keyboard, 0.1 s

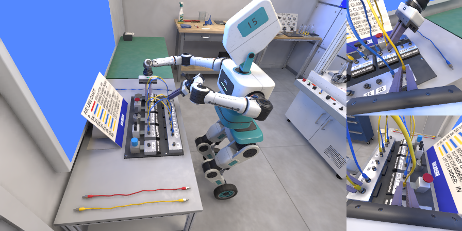R -135 735 1015, 7 69 -72, -99 -1 -11, 11. L 12 737 1053, -73 67 11, 15 0 99, 12. Base. Camera 816, 4 65 76, 100 -6 0

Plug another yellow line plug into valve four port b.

R> x11 L> f1 s1 x11
